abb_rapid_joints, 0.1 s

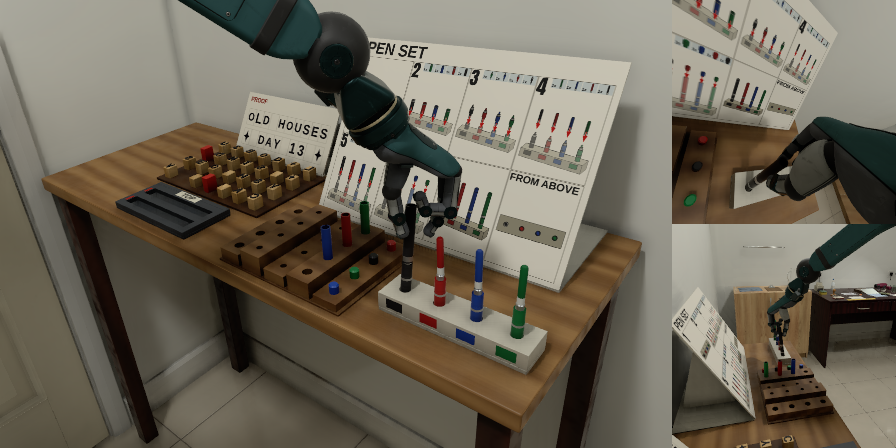R joints 20 41 87 21 0, 672 -206 917, -10 4 -99, 93 -34 -10, 8, tips 15 30 124, 16 63 125, 7 43 75. Torso joints 605. Camera 322 -692 1257, 39 78 -48, 88 -48 -7
MoveAbsJ [19.9,40.7,86.7,21.5,0.2], vmax, fine, tool0;
g_MoveTo 8.2;
Set_thumb [15.3,29.8,124.4];
Set_index [15.6,62.5,125.2];
Set_middle [6.7,43.3,74.5];
Set_torso [605.0];

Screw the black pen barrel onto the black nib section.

g_MoveTo 7.6;
Set_thumb [16.4,30.2,124.3];
Set_index [15.1,63.5,125.2];
Set_middle [6.6,43.4,73.9];
